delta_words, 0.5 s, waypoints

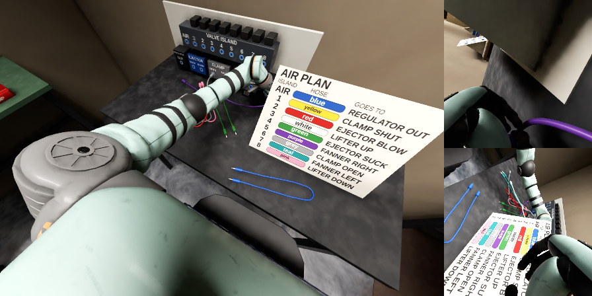R 397 249 77, 24 94 25, -72 0 70, 13, tips 14 22 90, 14 58 91, 5 36 62. L 213 496 518, 21 91 34, -85 0 53, 2, tips 15 -28 91, 15 -48 92, 5 -36 62. Base. Head 30 56. Camera 540, -4 87 49, 100 5 0

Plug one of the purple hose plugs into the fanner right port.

R right 0 tipaway 0 close 1t500500500i500500500m500500500 L right 0 close 1t500496500i500501500m500499500 B500500500
